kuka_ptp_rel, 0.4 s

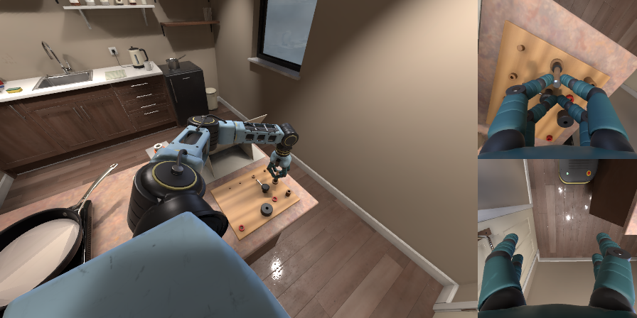R joints -31 146 32 95 -44 76 120, 485 -240 1285, 0 0 -100, 0 100 0, 112, tips 19 -66 131, 19 66 131, -19 66 131, -19 -66 131. L joints 60 61 -74 82 77 -78 138, 502 382 1010, 0 0 -100, 45 -89 0, 7, tips 18 11 131, 19 -13 132, -19 -6 130, -19 6 130. Torso joints 882. Base. Head 58 45. Camera 98 70 1584, 37 60 -71, 85 -53 0

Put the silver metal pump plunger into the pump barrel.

R: PTP_REL {A1 -0.01, A2 0.05, A3 0.05, A4 -0.14, A5 0.06, A6 0.11, A7 -0.05}
L: PTP_REL {A1 2.89, A2 0.84, A3 -1.89, A4 0.96, A5 1.42, A6 -0.93, A7 0.34}
L: GRIP(0.0)
L: SET_thumb({thumb_x 0.0, thumb_y -1.1, thumb_z -1.2})
L: SET_index({index_x 0.0, index_y 0.9, index_z -0.5})
L: SET_middle({middle_x 0.0, middle_y 1.1, middle_z -0.1})
